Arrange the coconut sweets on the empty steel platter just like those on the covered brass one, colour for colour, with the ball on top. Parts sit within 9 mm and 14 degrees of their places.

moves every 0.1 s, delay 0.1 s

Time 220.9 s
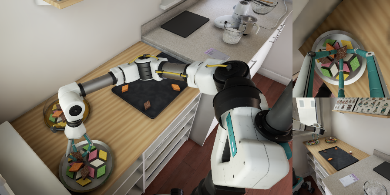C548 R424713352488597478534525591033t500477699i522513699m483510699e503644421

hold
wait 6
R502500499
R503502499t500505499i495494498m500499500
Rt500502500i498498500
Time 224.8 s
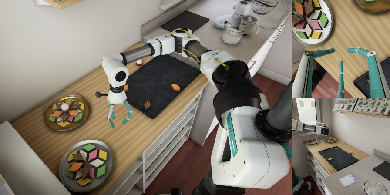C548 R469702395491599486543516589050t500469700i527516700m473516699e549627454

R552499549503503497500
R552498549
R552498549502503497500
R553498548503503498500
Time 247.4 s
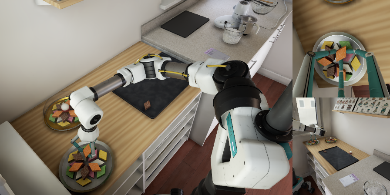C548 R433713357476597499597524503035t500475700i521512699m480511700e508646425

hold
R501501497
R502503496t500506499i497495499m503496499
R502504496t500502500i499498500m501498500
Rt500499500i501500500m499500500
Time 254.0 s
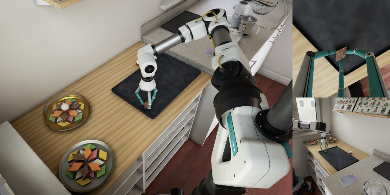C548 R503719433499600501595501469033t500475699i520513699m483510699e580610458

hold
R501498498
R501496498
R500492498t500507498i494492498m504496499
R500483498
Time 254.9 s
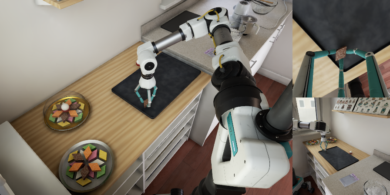C548 R502712431499600501595501469033t500474699i520512699m484510699e580608458

R470467457498507502500
R465477450498509503500m502496499
R462486445497511504500e459528499
R461493442497513505500
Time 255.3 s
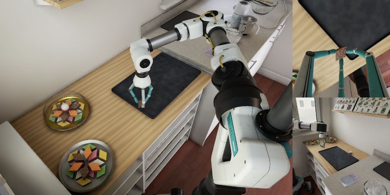C548 R493703419496600499592503461033t500474699i521512699m484509699e571616458

R460497440496514505500
R460498439496515506500
R460498439496515506500
R460498439496515506500
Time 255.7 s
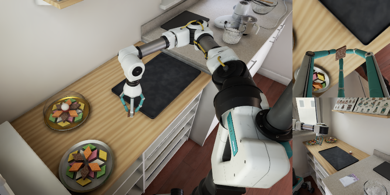C548 R480702401490599496585506448033t500474699i520512699m483509699e555626456

R461498439496515506500
R460499439496515506500e447525477
R459499439496515506500
R459500439496515506500
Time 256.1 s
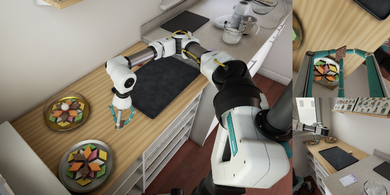C548 R467702383484598494575508435033t500474699i520512699m483509699e537634449

R459501439496514506500
R460503440497513506500m501497499
R462504442498511505500
R468508450
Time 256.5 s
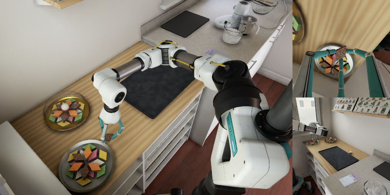C548 R453703364477597493564510424033t500474699i520512699m483509699e521642438

R475511459499504502500
R483514471
R490516482
R495516490
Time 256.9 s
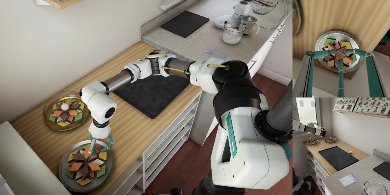C548 R445706352475597494560510421033t500474699i520512699m483509699e512646429

R498515496
R500511498500500501500
R501508499
hold
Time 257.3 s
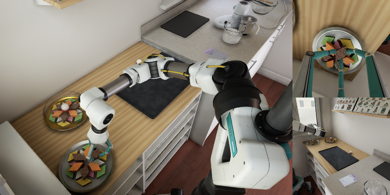C548 R444711351475597493560510421033t500474699i520512699m483509699e513648428

hold
R501500499
hold
hold
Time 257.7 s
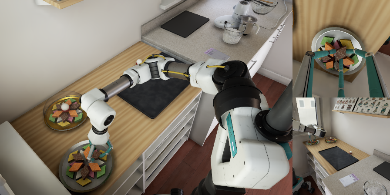C548 R444712351475596493560510421033t500474699i520512699m483509699e513648428

R501501498
R501503497t500506499i495494498
Rt500502500i498498500m500499500
Rt500499500i501500500m499500500
Rt500499500i501500500m499501500
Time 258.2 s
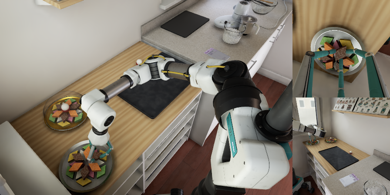C548 R444713351475596493560510421034t500473700i521512700m483509699e513649428

Rt500498500i502501500m498501500
Rt500498500i502501500m498502500
Rt500498500i502501500m497502500
Ri503501500m494503500
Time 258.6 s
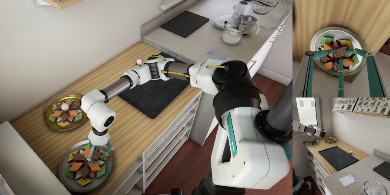C548 R444713351475596493560510421040t500470700i523513700m480511699e513649428

Rt500501500m495503500
hold
hold
R501496498
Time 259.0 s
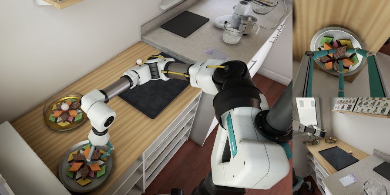C548 R444713350475596493560510421045t500471700i525514700m475514699e513649428

R501492498t500497500i502502500m497502501
R501484499t500493500i506504500m494504501
R501477502500500499500m494504500
R501472513501499498500
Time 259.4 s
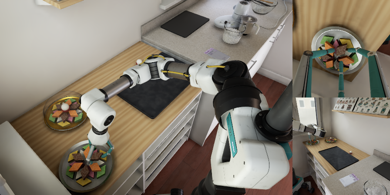C548 R444710351475596493560510421057t500465700i530518700m470517700e512648428

R502471524502497496500
R502475531502496496500
R503480533502496495500
R503485528502496496500
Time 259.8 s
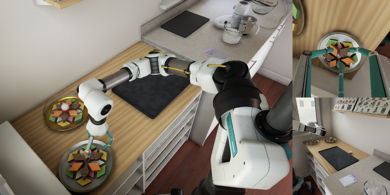C548 R445702359479597494563509423060t500464699i531518700m468518699e514643432

R503487523502497496500
R502491514
hold
hold
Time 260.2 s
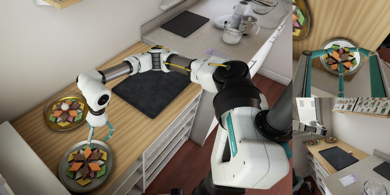C548 R446699365482598495565508425060t500464699i531518700m468518699e516640435

hold
R501499499
hold
B500499500
B495493501
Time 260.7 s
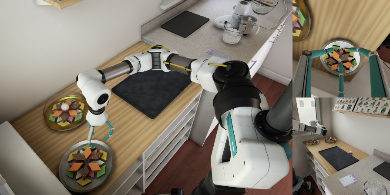C548 R446699365482598495565508425060t500464699i531518700m468518699e516640435

B488481502
B479468504
B473457505
B468451506
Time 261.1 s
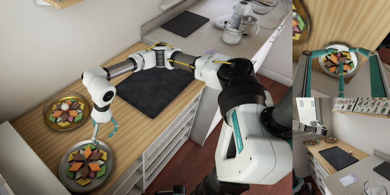C548 R454699373482598496566509425060t500464699i531518700m468518699e524640445

B467450506
B469455506
B475463505
B482475503
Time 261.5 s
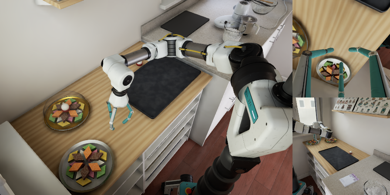C548 R468699392482598494567508426060t500464699i531518700m468518699e536640461

B491488501
hold
hold
hold
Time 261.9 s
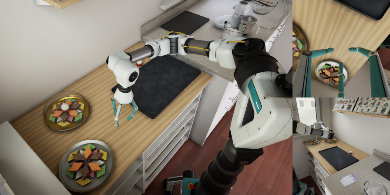C548 R470699391482598495568508427060t500464699i531518700m468518699e537640462

hold
hold
hold
hold
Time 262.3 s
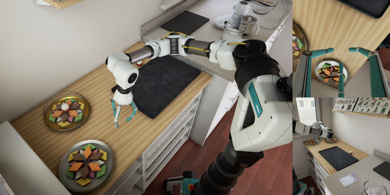C548 R470699392482598495567508427060t500464699i531518700m468518699e538640464

hold
hold
R502499504
R503499511
R504499523501499499500
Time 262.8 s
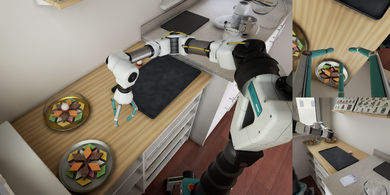C548 R470699393482598495567508427060t500464699i531518700m468518699e539640464

R505499533
R506499546501499498500
R507499556501499498500
R509499564501498497500
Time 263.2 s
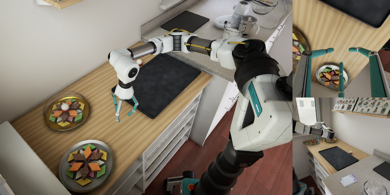C548 R471699403484599495568508427060t500464699i531518700m468518699e546638470

R510499568501498497500
R511499570501498497500
R511500571
R512500571502498497500
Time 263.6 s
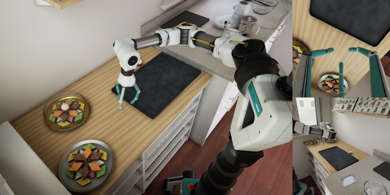C548 R474699425487599496570506429060t500464699i531518700m468518699e558633478

R511500572
R511500571502498497500
R511500570
R511500569501498497500
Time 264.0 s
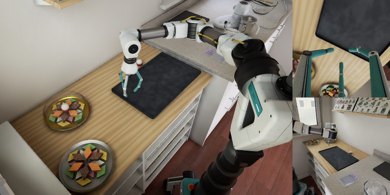C548 R478700447490599497571505430060t500464699i531518700m468518699e568629483

R511500569502498497500
R511500570502498497500
R511500570502498497500
R511500570
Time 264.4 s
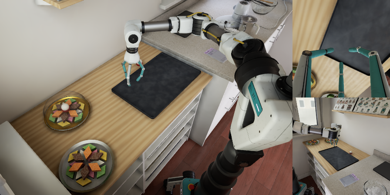C548 R481701469493600498573504432060t500464699i531518700m468518699e574626485

R511500570502498498500
R511500570502498498500
R511500570502498497500
R511500570502498497500
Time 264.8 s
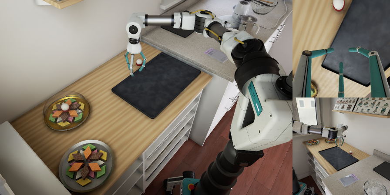C548 R484701491496600499575502433060t500464699i531518700m468518699e576624486

R511501570
R510505570502499498500
R509509567
R508514558
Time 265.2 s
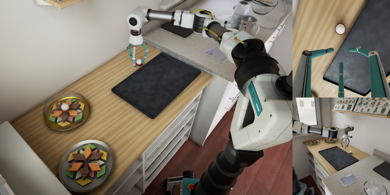C548 R487702513499600499576501435060t500464699i531518700m468518699e572625485

R508517547
R506520532
R505520520
R503519509
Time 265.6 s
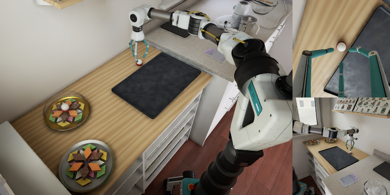C548 R489708528499600500576500435060t500464699i531518700m468518699e567627483

R502517503
R501513499
R502510499
hold
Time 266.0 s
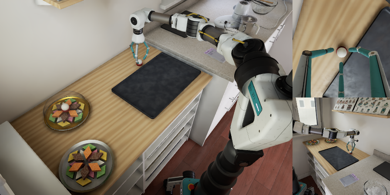C548 R490714529499600500576501435060t500464699i531518700m468518699e566629482

hold
hold
hold
R503501498
R504504498
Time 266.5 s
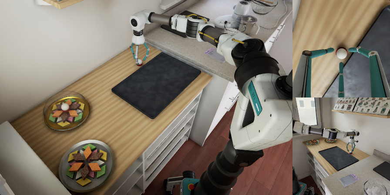C548 R490715530499600500576501435060t500464699i531518700m468518699e566629482

R504507498
R503508498
R501509498
R501508498
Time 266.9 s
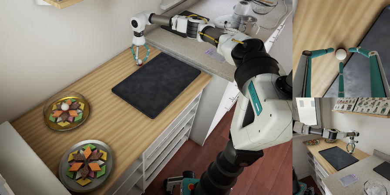C548 R490717530499600500576501435060t500464699i531518700m468518699e566631482

hold
hold
hold
Rt500503500i497498500m502499500
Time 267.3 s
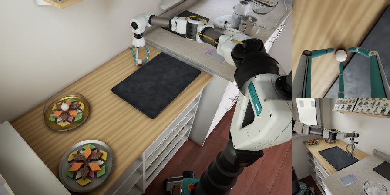C548 R490720530499600500576501435060t500464699i531518700m468518699e566631482

Rt500505500i495497500m504498500
Rt500505500m504498500
Rt500505500i495497500m504497500
Rt500505500i495497500m504497500
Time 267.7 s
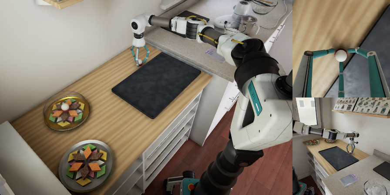C548 R490720530499600500576501435048t500470700i526515700m473516699e566631482

Rt500505500i495497500m504497500
Rt500501500i499499500m504498500
Rt500504499i494497498m505497499
Rt500508498i490494497m509495498
Rm509495497
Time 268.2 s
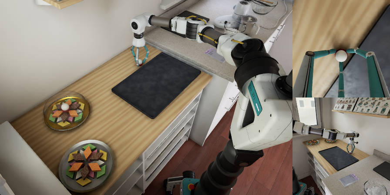C548 R490720529499600500576501435043t500473699i523513700m475514700e566631482

Rt500507498
hold
hold
hold
hold
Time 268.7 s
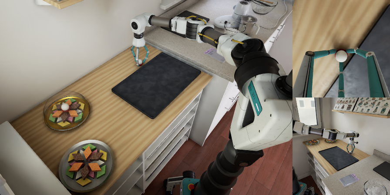C548 R490720529499600500576501435042t500473699i523513700m475514699e566631482

hold
R502497498
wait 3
R501496498
R501494498
R501490498
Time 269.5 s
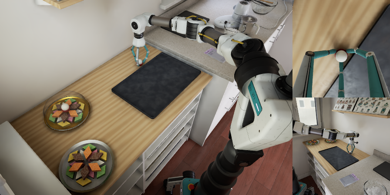C548 R490719529499600500576501435042t500473699i523513700m475514699e566631482

R502487498
R502483498
R502480499
R502480499
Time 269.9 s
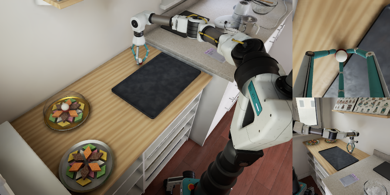C548 R490715529499600501576501435042t500473699i523513700m475514699e567629483

R501481498
hold
R501491498
hold
